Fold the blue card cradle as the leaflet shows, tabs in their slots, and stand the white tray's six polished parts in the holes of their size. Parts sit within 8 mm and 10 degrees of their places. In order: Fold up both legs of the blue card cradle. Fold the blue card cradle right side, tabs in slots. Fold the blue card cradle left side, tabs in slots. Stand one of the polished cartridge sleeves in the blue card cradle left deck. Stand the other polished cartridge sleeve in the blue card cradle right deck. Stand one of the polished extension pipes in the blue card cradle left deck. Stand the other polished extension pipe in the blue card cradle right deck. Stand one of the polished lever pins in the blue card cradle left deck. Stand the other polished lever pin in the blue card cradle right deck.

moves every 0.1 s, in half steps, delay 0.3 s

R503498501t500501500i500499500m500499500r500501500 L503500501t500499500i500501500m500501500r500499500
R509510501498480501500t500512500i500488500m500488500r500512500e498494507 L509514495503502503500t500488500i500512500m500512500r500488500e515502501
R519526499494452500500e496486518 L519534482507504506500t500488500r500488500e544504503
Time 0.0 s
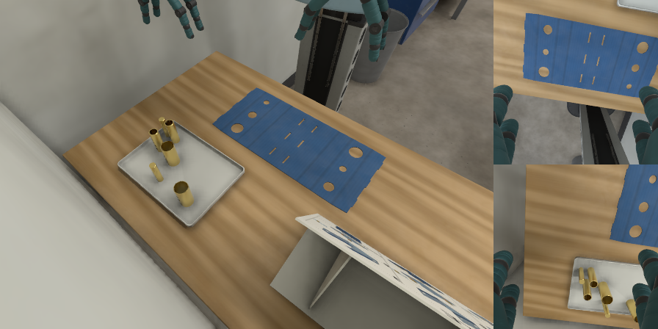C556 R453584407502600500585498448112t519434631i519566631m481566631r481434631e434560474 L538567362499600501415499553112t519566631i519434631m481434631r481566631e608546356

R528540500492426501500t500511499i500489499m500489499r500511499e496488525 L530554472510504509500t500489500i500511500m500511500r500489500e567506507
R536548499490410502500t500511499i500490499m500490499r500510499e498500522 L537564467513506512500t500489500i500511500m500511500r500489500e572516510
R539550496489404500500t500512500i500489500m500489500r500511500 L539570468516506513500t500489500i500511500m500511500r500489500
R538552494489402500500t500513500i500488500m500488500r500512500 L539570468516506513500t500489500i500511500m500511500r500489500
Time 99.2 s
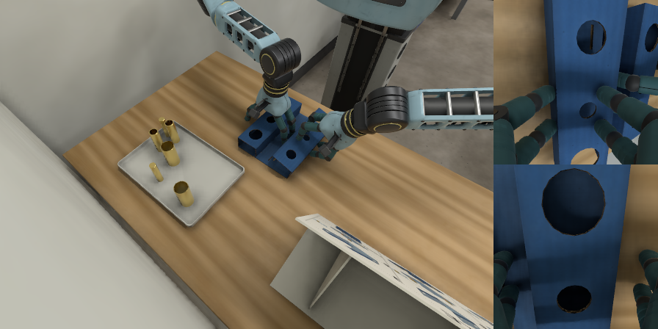C556 R513644380492600505423491564112t518434631i519566631m481566631r481434631e475582442 L537635359456582537438443554036t518527631i519474631m481474631r481527631e637578336

L490496508499500498500m500510499
L487496511497500497500
L484496514496500495500
L484496514496500495500i500508498m500509498
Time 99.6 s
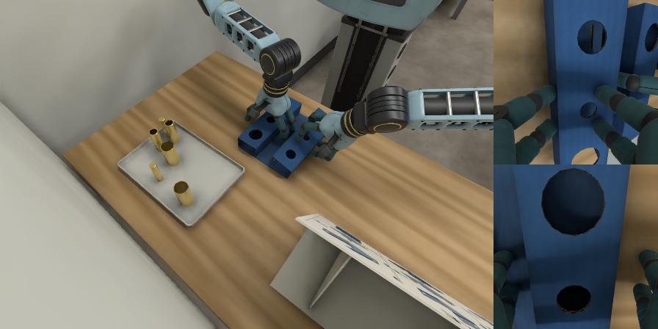C556 R513644380492600505423491564112t518434631i519566631m481566631r481434631e475582442 L537635359456582537438443554035t519526631i519475631m481474631r481526631e637578336

L487498511497500497500
Lr500501500
L494498507
L494498507500500500500
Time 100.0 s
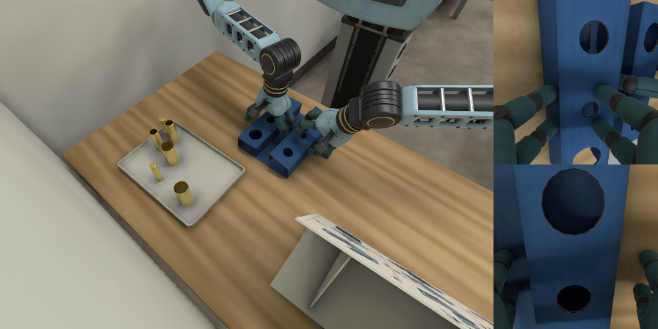C556 R513644380492600505423491564112t518434631i519566631m481566631r481434631e475582442 L536634360459584535436446555035t519526631i519475631m481475632r481525631e634578336

Rt500501500 Li500507498m500508497
hold
hold
L496500506496500495500
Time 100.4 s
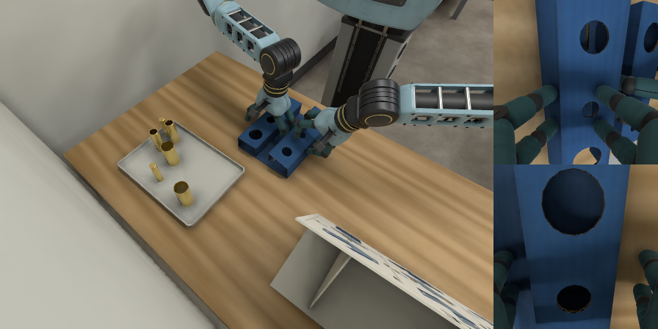C556 R513644380492600505423491564112t518434631i519566631m481566631r481434631e475582442 L535634361459585534436447555035t519526631i519475631m481475632r481526631e633578336

L496502506490500489500t499500500i500507499m500508498
Rt500500501 L494504507486500484500i500506499
L494504507485500482500
L493504505485500482500m500506499
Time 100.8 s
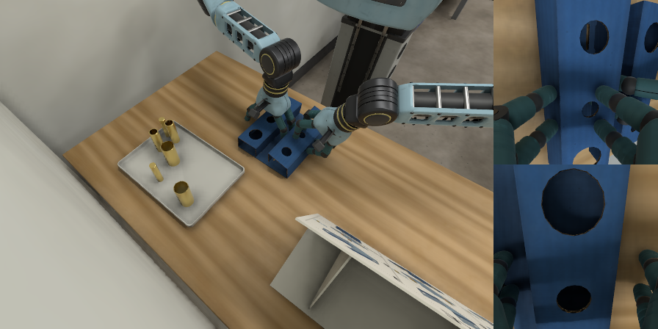C556 R513644380492600505423491564112t518434631i519566631m481566631r481434631e475582442 L535635361460586533435448556034t519526631i519475631m481475631r481526631e633578336

Rr500511503 L493506505487500483500i500504499m500505499
L493506505487500483500t501500499
L495506504488500485500i500503499m500504499
L495506504t501500500i500502500m500503500
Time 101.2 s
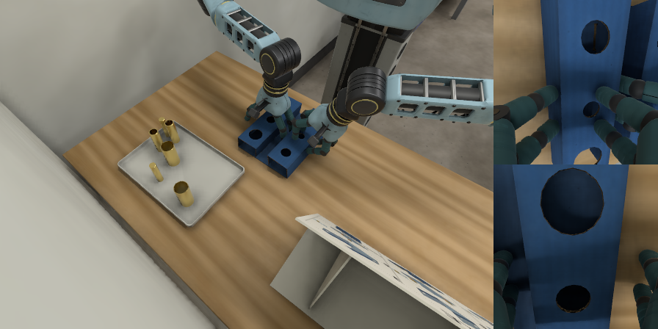C556 R513644380492600505424491564112t518434631i519566631m481566631r481433631e475582442 L535635361469592526431460560033t518526631i519477631m481477630r481526631e627578335

L497508503493500494500i500501500m500502500
Rt500501499 Lr500499501
Li500501500m500502500
Lm500501500
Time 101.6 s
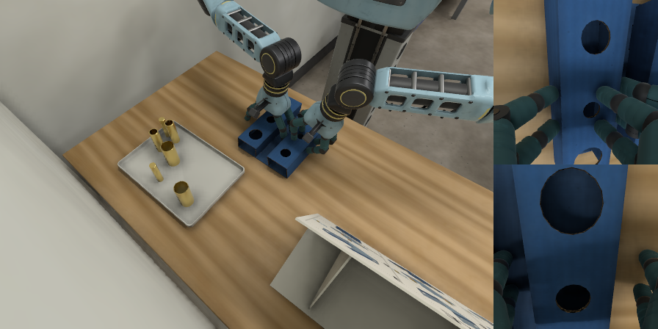C556 R513644380491600504424491564112t518433631i519566631m481566631r481434631e475582442 L535636361476595520428468562034t519526630i519476631m481477631r481526631e622577334

Li500500499
Rt501501501r500512504 Li500500499
Lm500501500
Li500500501
Rr500512505 Lt500501501i500499501m500500499
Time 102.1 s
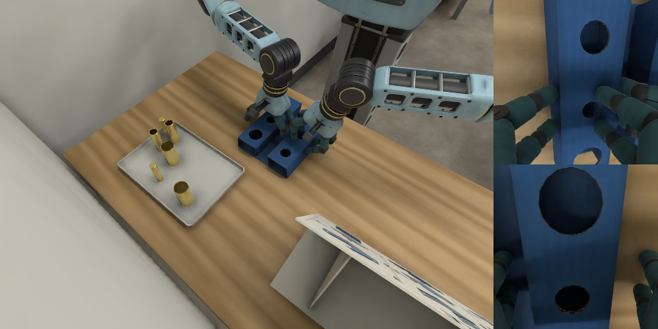C556 R513645380492600505424491564112t518434630i519566631m481566631r481433630e475582442 L534636361476595520428469562034t519526631i519475631m481476631r481526631e622577334

R498502505507500506500
R494478507506500504500t500502501r500513505 Li500499500
R489450510503500501500 L498496501496500495500m500499500
R484424514497500497500 L500470500492500490500
R478410521493500492500t500499500r500495498 L502442499488500485500m500499501
R469404531489500487500r500490496 L508420499486500484500
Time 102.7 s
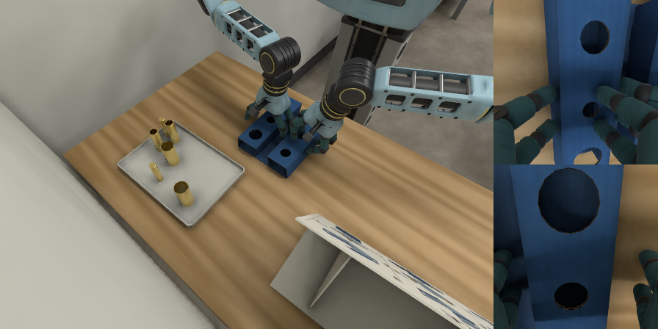C556 R512643381491599506424490564112t519435631i519566631m481566631r481440634e475582442 L535635361476595520428469562036t519526631i519474631m481475630r481526631e622577334

R464408535489500487500 L511416500486500486500
R463418533489500487500 L510422498489500487500
R471442526r500497499 L506442498491500488500
R484466514498500494500 L503466497
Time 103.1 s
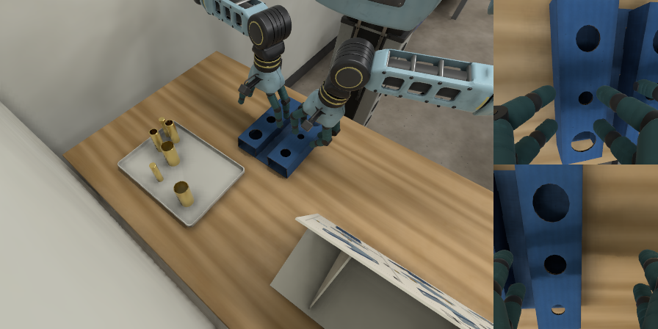C556 R508628384497600501424497564112t519434631i519566631m481566631r481438633e470577448 L535626361483598514426478564037t519527632i519474631m481474631r481526632e619573333

hold
hold
R501500502500500500500
hold
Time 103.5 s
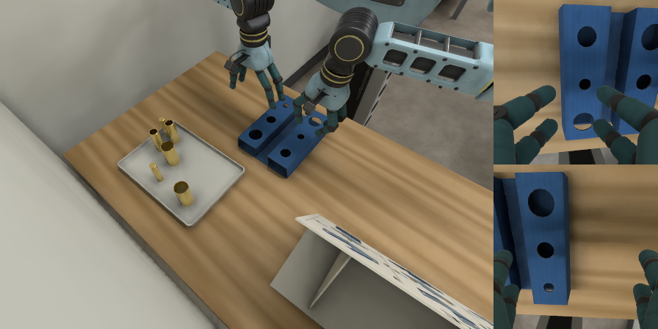C556 R504619387502600497423503564112t519434631i519566631m481566631r481434631e466572456 L536617360489599510425485565037t519527632i519474631m481474631r481526632e615568332

hold
hold
hold
R503498501 L503500501
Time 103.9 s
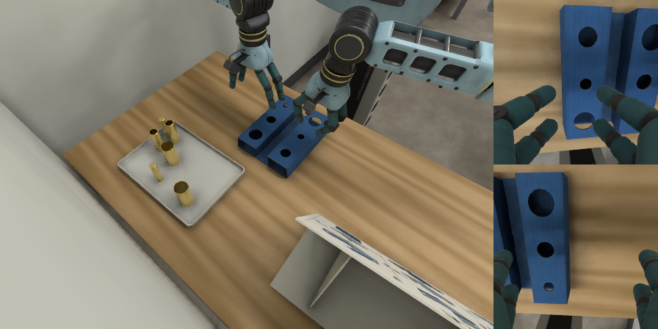C556 R504619387502600497423503564112t519434631i519566631m481566631r481434631e465572457 L536617360489599509425486565037t519527632i519474631m481474631r481526632e615568332

hold
L503500501
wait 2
R479498482488488502500t500512499i500487500m500488500r500512500 L528496490501500502500
R455494464474474505500 L556490477503500503500
R432492448463462509500t500510500i500488500m500489500r500511500 L579484466504500505500e599486497
R422488444457456512500t500511500i500489500m500489500r500510500 L590480460504500505500e612482503
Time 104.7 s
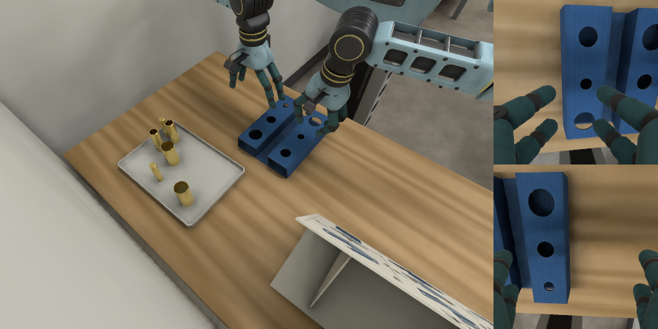C556 R504618387502600497423504564112t519435632i519565631m481566631r481434631e465572457 L536617360489599510425486565037t519527632i519474631m481474631r481526632e615568332

R414488440455454512500t500512500i500489500m500489500r500511500 L595478456505500507500e614478513
R411488439454454513500t500511500i500489500m500489500r500511500 L595478456506500504500e616478521
R409488440453454511500t500511500i500489500m500489500r500510500 L595480456506500504500
R409490440453452511500t500505500i500490500m500489500r500511500 L595482458506500504500
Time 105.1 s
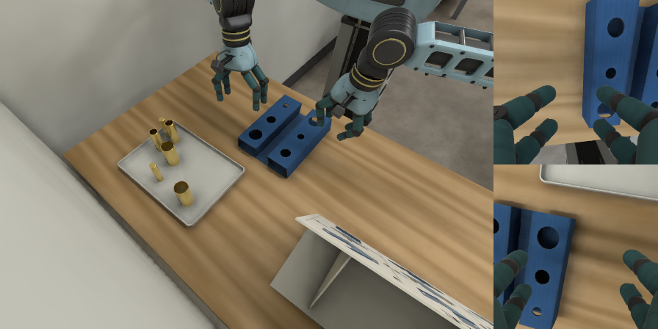C556 R492617378501597477411511545082t519451632i519550631m481551631r481449632e464571461 L549615354486598511426482564037t519527632i519474631m481474631r481526632e629566332

R408490440451452512500t500504500i500495500m500496500r500509500 L595482458506500504500
R405492439452454514500t500504500i500496500m500495500r500504500 L592480460506500504500
R403492440452454514500i500495499m500495499r500504499 L576482468
R405492439452454514500t500513497i500480496m500480496r500518496 L556486477503500503500
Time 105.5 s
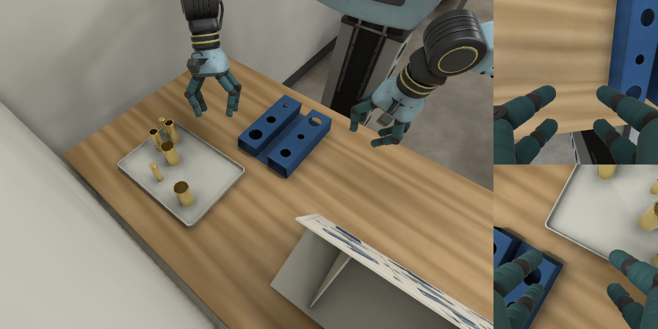C556 R477615367506588453402514515059t519462631i519537631m481538631r481461632e463572467 L565611347482597514426477563037t519527632i519474631m481474631r481526632e649562337

R407498438453456511500t500505499i500493499m500493499r500508499 L532492488
R414512440455458510500t500498500i500504500m500503500r500497500
R438538455467470508500
R466560472479484506500i500507501 L503498501
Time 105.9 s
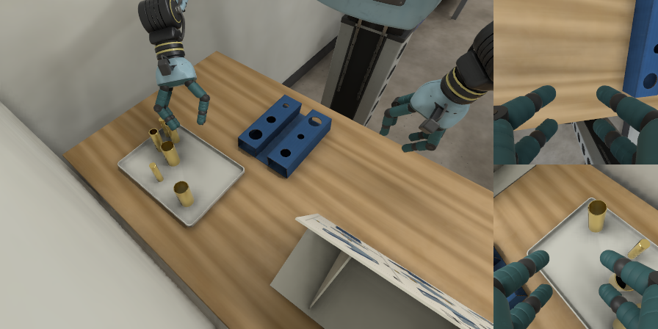C556 R462614355517574434402508484039t519471630i519526630m481527630r481473630e464575467 L577608342479596517427473563037t519527632i519474631m481474631r481526632e663558345

R490552489m500503501
R497530499
hold
R501502502
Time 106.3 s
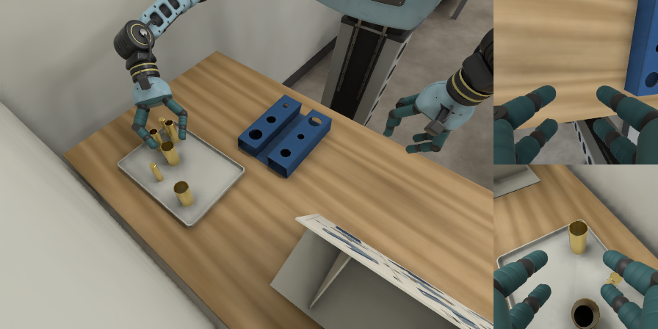C556 R452620347527562426406500466050t519467631i519533631m481533631r481467631e468580458 L578608341479596517427473563037t519527632i519474631m481474631r481526632e665558346

hold
hold
hold
hold
R501496502
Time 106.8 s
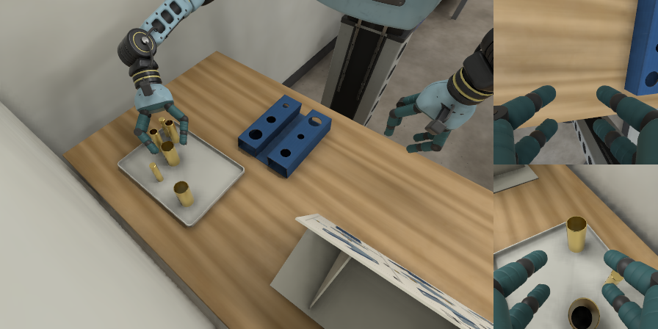C556 R452623347526561425406499467051t519466631i519534631m481534631r481466631e469582457 L578608341479596517427473563037t519527632i519474631m481474631r481526632e665558347

hold
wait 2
R487502518500504500500
R473504531500506500500
R475504531500506500500
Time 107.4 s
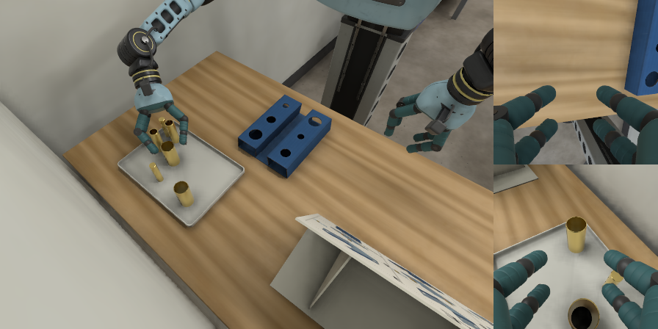C556 R452622347526561425406499467051t519466631i519534631m481534631r481466631e469582457 L578608341479596517427473563037t519527632i519474631m481474631r481526632e665558347

hold
R496500508
hold
R501498502
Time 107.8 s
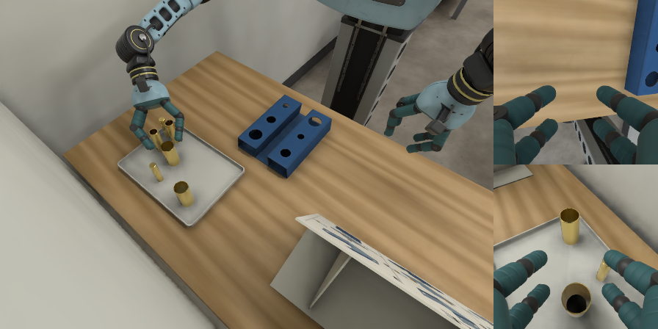C556 R448623351524561425405499469051t519466631i519534631m481534631r481466631e468582460 L578608341479596517427473563037t519527632i519474631m481474631r481526632e665558347

hold
R501504502
R503516501497500499500
R504528500
R504532500
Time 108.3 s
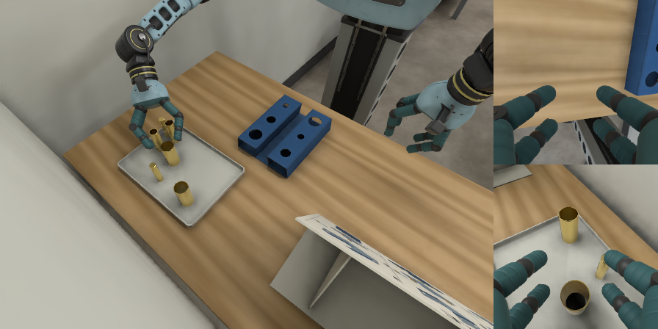C556 R448623351524561425405499470051t519466631i519534631m481534631r481466631e468582460 L578608341479596517427473563037t519527632i519474631m481474631r481526632e665558347

R503526501
hold
R501506504
hold
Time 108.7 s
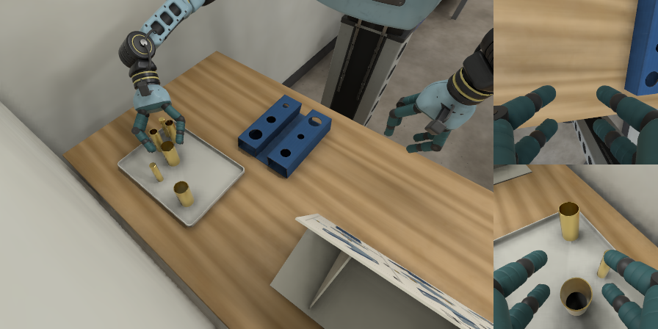C556 R448627351524561424405499469051t519466631i519534631m481534631r481466631e469584460 L578608341479596517427473563037t519527632i519474631m481474631r481526632e665558347

hold
hold
R499498503t500506500i500494500m500494500r500506500
Rt500512500i500488500m500488500r500512500
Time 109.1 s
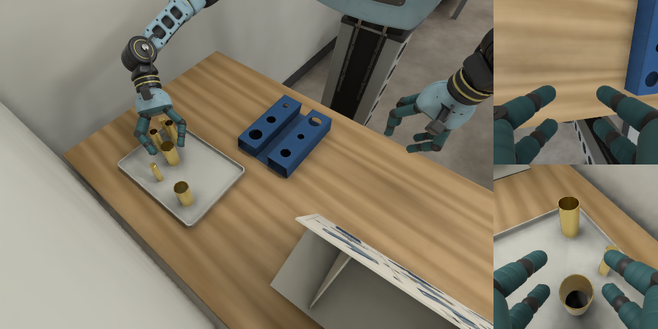C556 R448629351524560424405499470051t519466631i519534631m481534631r481466631e469585460 L578608341479596517427473563037t519527632i519474631m481474631r481526632e665558347

R499498503500502500500t500512500i500488500m500488500r500512500
Rt500510500i500489500m500488500r500512500
Rt500504499i500493499m500493498r500506499
Rt500512496i500481493m500479492r500520493
Rt500520490i500468483m500464481r500535482
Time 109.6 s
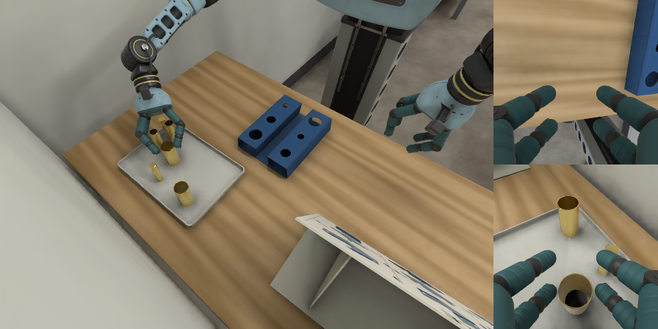C556 R448629351524560424405499470032t519477631i519525631m481525631r481475631e469585460 L578608341479596517427473563037t519527632i519474631m481474631r481526632e665558347

R501496502t500522488i500467479m500460476r500540476
R503478501t500511493i500482488m500463479r500537479
R503454501t500506497i500490494m500468483r500532483
R504428500t500505498i500493496m500470485r500530486
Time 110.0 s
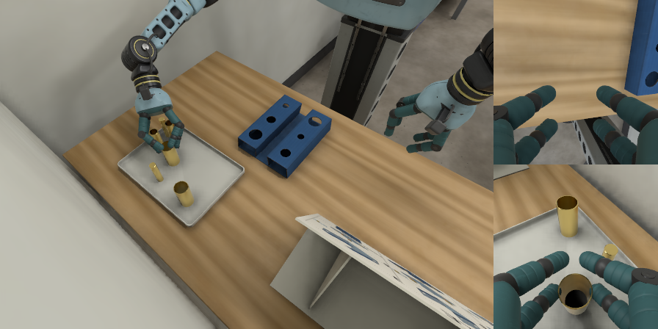C556 R448629351523561424404499470000t519491627i519505625m481521631r481478631e469585460 L578608341479596517427473563037t519527632i519474631m481474631r481526632e665558347

R506410498500498500500t500504499i500494497m500471487r500529487
R513404500500496500500m500472487r500528487
R527408505500492500500i500494497r500527488
R559432516500486500500t500503499i500495498m500474489r500526489
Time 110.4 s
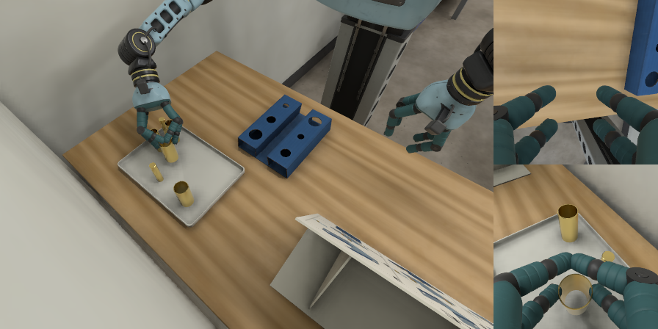C556 R448623351523561424404499470000t519492626i519503624m481521631r481478631e468583461 L578608341479596517427473563037t519527632i519474631m481474631r481526632e665558347

R591456528500476500500t500502499i500496498m500475489r500525489
R617478534500470500500i500497498m500476490r500524490
R628490536500466500500t500501500i500498499m500477491r500523491
R632498534499464498500
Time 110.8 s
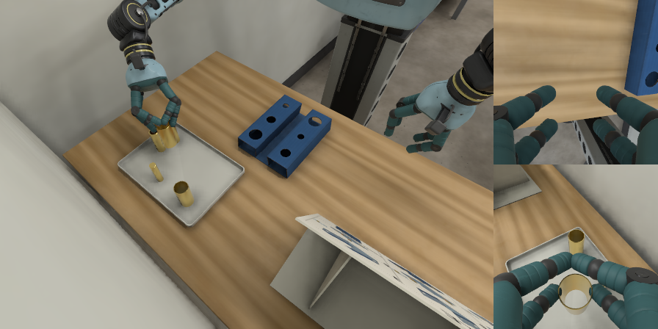C556 R452608351526561425406499467000t519491626i519503624m481521631r481478631e466577463 L578608341479596517427473563037t519527632i519474631m481474631r481526632e665558347

R631500532501464497500
R635502531501464497500i500498499m500478491r500522491
R637504530502464499500i500499499
R638506532500464500500t500501499m500479491r500521491
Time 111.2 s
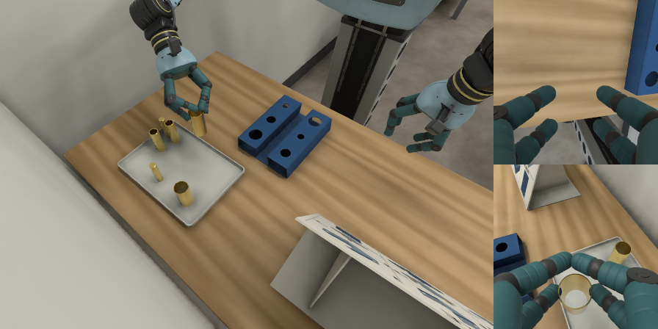C556 R473605357538561430413498451000t519490627i519504624m481521631r481478631e465578470 L578608341479596517427473563037t519527632i519474631m481474631r481526632e665558347

R638508534499464498500r500521492
R637506535499462498500m500479492e503510486
R635506537501462497500t500502499i500497499m500477491r500523491
R637502537501464497500t500504498i500495497m500474489r500526489
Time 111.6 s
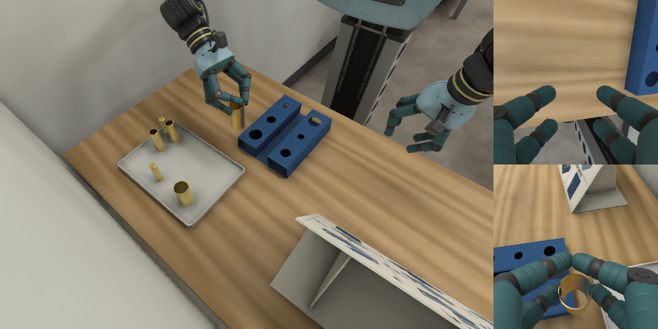C556 R496606363551562440424499435000t519491627i519504625m481521631r481478631e466580471 L578608341480596517427473563037t519527632i519474631m481474631r481526632e665558346

R637500535501464497500i500494497m500473488r500527488
R634498534500466500500
R626502530500466500500
R601514525500472500500
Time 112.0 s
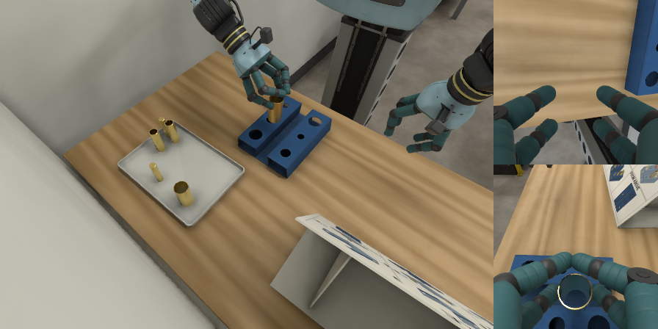C556 R519607369563561452440499420000t519491626i519504624m481521631r481478631e466581468 L578608341480596517427473563037t519527632i519474631m481474631r481526632e665558346

R573530518499480498500
R542548514
R519554510
R505542509
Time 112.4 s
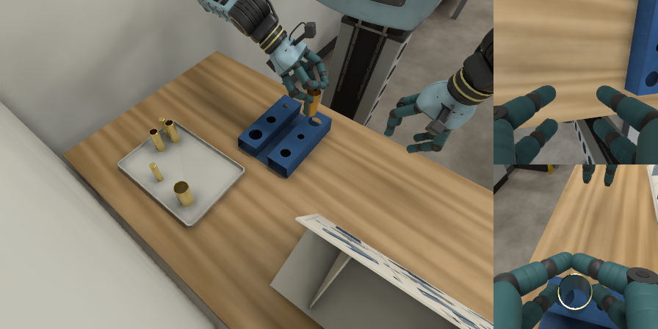C556 R540608374571561465456499410000t519491626i519503624m481521630r481478630e469584461 L579608341479596517427473563037t519527632i519474631m481474631r481526632e665558346

R500522504
hold
hold
hold
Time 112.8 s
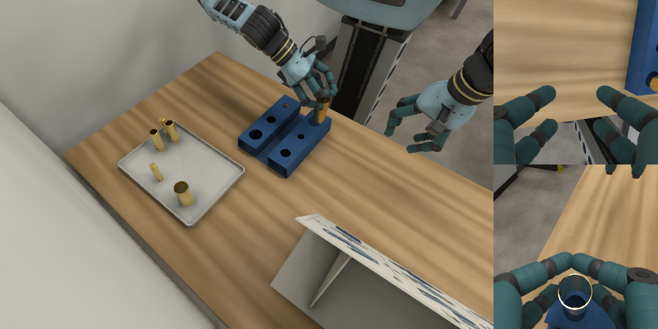C556 R546616376573561468460499408000t519491626i519503624m481521630r481478630e471588460 L578608341479596517427473563037t519527632i519474631m481474631r481526632e665558346

R496508506
R492516507
R492516507
hold
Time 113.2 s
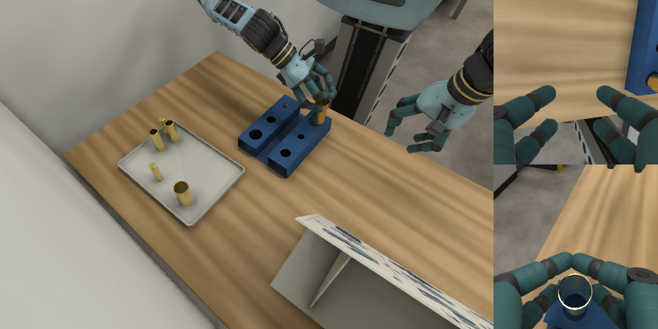C556 R546617376573561468460499408000t519491626i519503624m481521630r481478630e471589461 L578608341479596517427473563037t519527632i519474631m481474631r481526632e665558346

hold
hold
hold
hold
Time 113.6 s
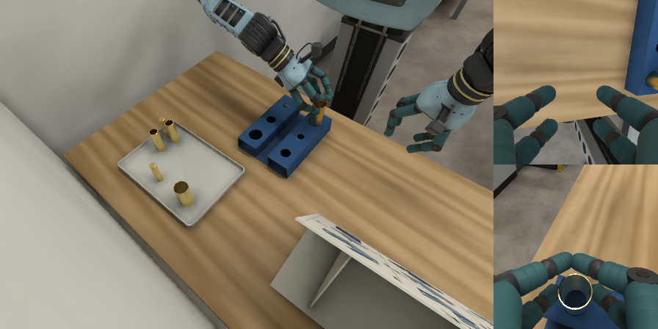C556 R544619377573561468460499408000t519491626i519503624m481521630r481478630e471589462 L578608341479596517427473563037t519527632i519474631m481474631r481526632e665558346

R500502504
R498506505
R497508503
R499510503
R501512502
R501514502
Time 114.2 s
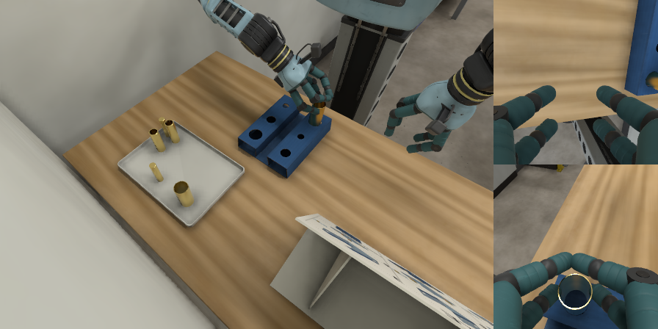C556 R544620377573561468460499408000t519491626i519503624m481521630r481478630e471590462 L578608341479596517427473563037t519527632i519474631m481474631r481526632e665558346

R500512504
R500512504
R499512503
R501512502
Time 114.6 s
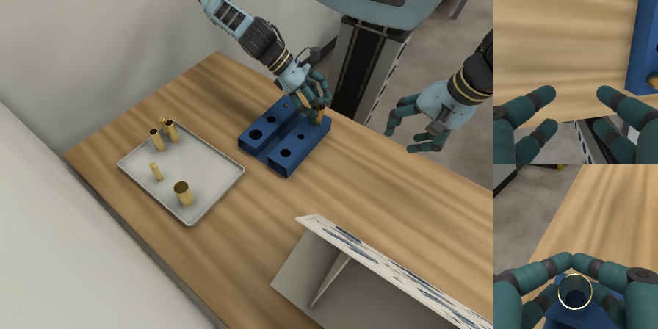C556 R544623377573561468460499408000t519491626i519503624m481521630r481478630e472591463 L578608341479596517427473563037t519527632i519474631m481474631r481526632e665558346

R501512502
R501512502
R501512502
R501512502
